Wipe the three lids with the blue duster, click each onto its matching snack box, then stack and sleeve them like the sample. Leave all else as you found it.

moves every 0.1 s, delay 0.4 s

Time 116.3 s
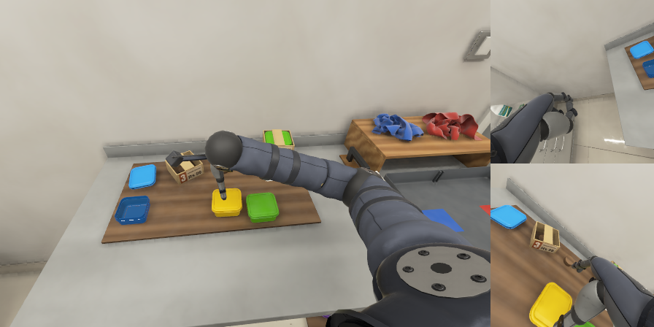C540 R482610366503600508487492599096t515487623i524606624m506606625r490540566l478539559e558588335 L367569278501600497557497418000t533422595i528390622m505460564r490463559l478462555e372561190 E466540

R450494515504499500500
R450494515504499499500
R450495515504499499500
R450495516503499500500
R451494516503499500500e452476484
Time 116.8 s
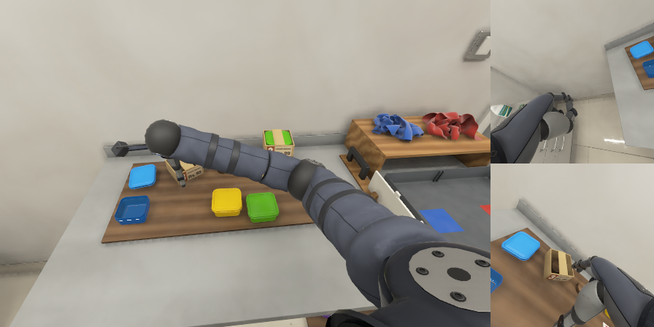C540 R451605375506599514484487598096t515487623i524606624m506606625r490540566l478539559e530584336 L367569278501600497557497418000t533422595i528390622m505460564r490463559l478462555e372561190 E466540

R455495514504499500500e454474481
R461496512504499500500e458474478
R471497509e467477479
R482498506e478481485
R492500504501500501500
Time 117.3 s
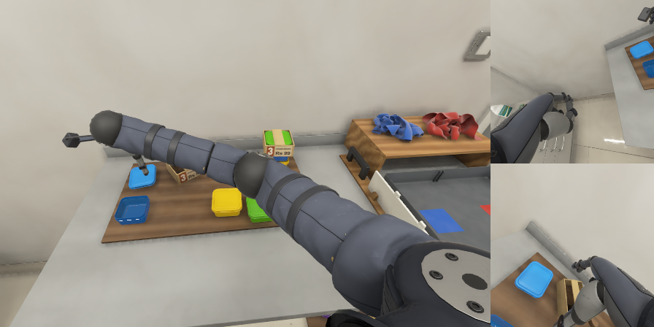C540 R424602383509598520482482597096t515487623i524606624m506606625r490540566l478539559e502572328 L367569278501600497557497418000t533422595i528390622m505460564r490463559l478462555e372561190 E466540

R498500503
hold
hold
hold
R500502500 L500501500
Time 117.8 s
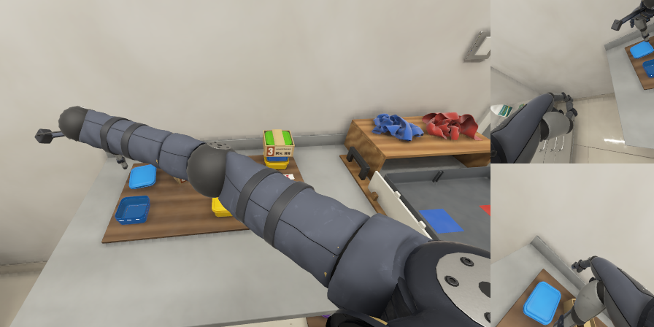C540 R415601386509597522482480596096t515487623i524606624m506606625r490540566l478539559e490563320 L367569278502600497557497418000t533422595i528390622m505460564r490463559l478462555e372561190 E466540

R501507500e501508501 L500507500e500507500
R501515500e502516501 L500516500e500516500
R500523501e501521501 L500522500e500521499
R499525500e500523500 L500524500e500522499
R500523500e500523500 L500523500e500522499
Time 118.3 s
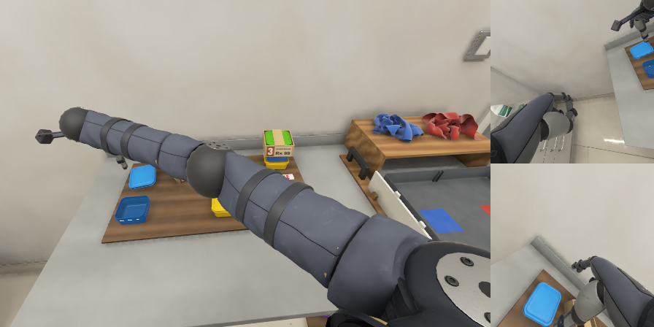C540 R415601386508597523482479596096t515487623i524606624m506606625r490540566l478539559e490563320 L367570278502600497557497418000t533422595i528390622m505460564r490463559l478462555e372561190 E466540

R500519500e500521500 L501519500e500521501
R501512500e500515501 L501512500e500516502
hold
hold
hold
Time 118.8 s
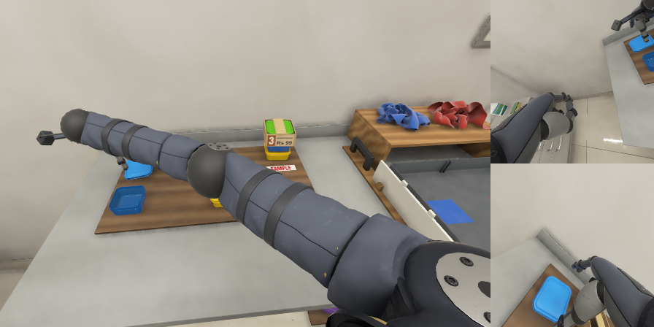C540 R415602386508597522482479596096t515487623i524606624m506606625r490540566l478539559e491562320 L367570278502600497557497418000t533422595i528390622m505460564r490463559l478462555e372560189 E466540

hold
hold
hold
R500500500
hold
